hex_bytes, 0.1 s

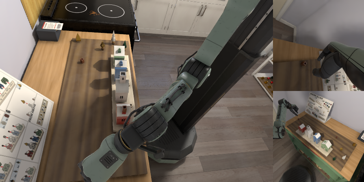R -50 571 129, -34 90 26, -59 1 -81, 21, tips 20 28 149, 20 84 150, 8 52 89, -13 48 79. Base. Camera 695, 12 78 61, 99 -15 0

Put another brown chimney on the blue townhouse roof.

84482689D800800800D17800800800800800800800800800800800800800800800
